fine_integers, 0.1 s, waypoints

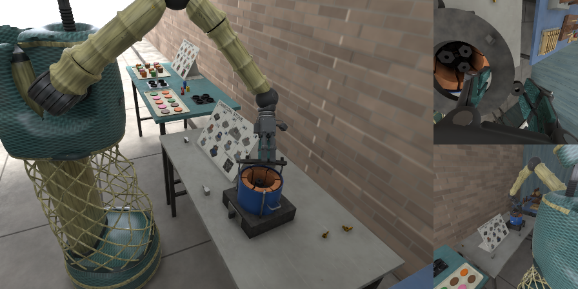R 808 -245 319, 2 -65 -76, -1 -76 65, 67. Base. Camera 630 -1058 892, -1 84 -54, 100 3 3
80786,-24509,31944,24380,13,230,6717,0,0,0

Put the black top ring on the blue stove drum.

80675,-25620,30256,25932,4,217,5098,1,1,-1
